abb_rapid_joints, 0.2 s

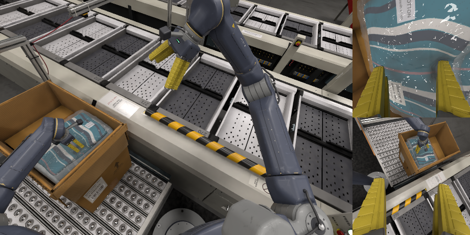R joints 102 14 -50 81 -117 123 -68, 563 46 641, 1 58 -81, 97 19 14, 110. L joints 82 64 -87 91 -136 88 -45, 654 530 201, 30 15 -94, -71 -63 -33, 110. Camera 124 141 1004, 55 -22 -81, -28 -96 7
T_ROB_R: MoveAbsJ [101.7,13.6,-49.5,80.8,-117.1,123.3,-67.9], vmax, fine, tool0;
T_ROB_R: g_MoveTo 110.2;
T_ROB_L: MoveAbsJ [81.7,63.8,-87.0,90.9,-135.9,88.2,-45.1], vmax, fine, tool0;
T_ROB_L: g_MoveTo 110.2;

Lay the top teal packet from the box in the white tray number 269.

T_ROB_L: MoveAbsJ [84.1,64.5,-87.1,92.2,-136.7,90.7,-45.9], vmax, fine, tool0;
